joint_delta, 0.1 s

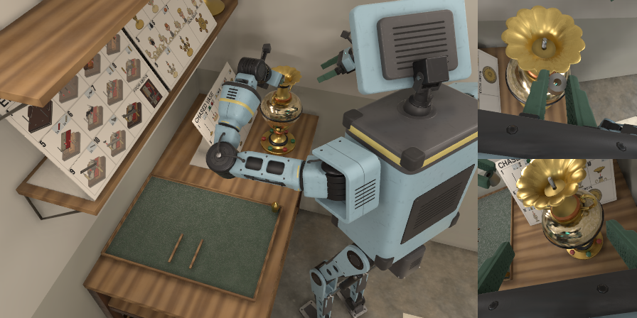R joints 64 29 -33 122 62 -87 28, 459 -74 407, 50 61 -61, 67 -72 -17, 110. L joints 82 42 -51 103 94 -71 -12, 501 106 416, 28 -71 -65, -93 -37 0, 21. Torso joints 516. Base. Camera -439 818 1274, 58 -34 -74, -51 -86 -1

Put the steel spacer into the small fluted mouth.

R503499500499503497501500 L513425482416491497450479 B500500500
